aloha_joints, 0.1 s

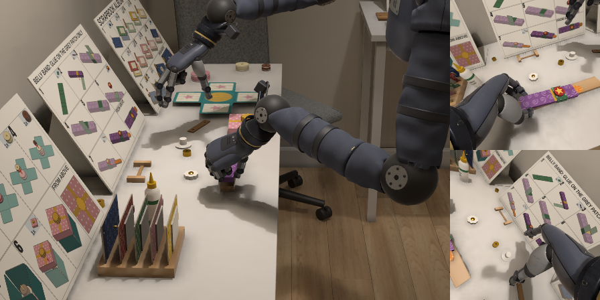R joints 45 48 -58 97 53 -51 16, 574 -201 121, 1 3 -100, 88 47 3, 96, tips 15 -12 123, 24 102 125, 7 106 126, -9 40 66, -21 39 60. L joints 8 19 -40 107 9 -60 56, 462 25 32, -2 -42 -91, -100 -4 4, 16, tips 15 -26 124, 16 -69 126, 6 -45 63, -10 -43 56, -22 -42 51. Torso joints 763. Camera 341 1471 740, 8 -91 -41, -100 -7 -3
[0.142, 0.336, -0.691, 1.859, 0.161, -1.045, 0.981, 0.17, 0.015, -0.026, 0.124, 0.016, -0.069, 0.126, 0.006, -0.045, 0.063, -0.010, -0.043, 0.056, -0.022, -0.042, 0.051, 0.787, 0.846, -1.018, 1.701, 0.926, -0.897, 0.283, 1.00, 0.015, -0.012, 0.123, 0.024, 0.102, 0.125, 0.007, 0.106, 0.126, -0.009, 0.040, 0.066, -0.021, 0.039, 0.060, 0.763]

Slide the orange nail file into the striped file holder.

[0.135, 0.327, -0.686, 1.858, 0.141, -1.048, 0.995, 0.01, 0.015, -0.034, 0.122, 0.016, -0.061, 0.123, 0.006, -0.045, 0.062, -0.010, -0.043, 0.056, -0.021, -0.041, 0.052, 0.787, 0.846, -1.018, 1.700, 0.926, -0.897, 0.283, 1.00, 0.015, -0.011, 0.123, 0.024, 0.106, 0.124, 0.006, 0.106, 0.125, -0.009, 0.040, 0.066, -0.021, 0.039, 0.060, 0.763]
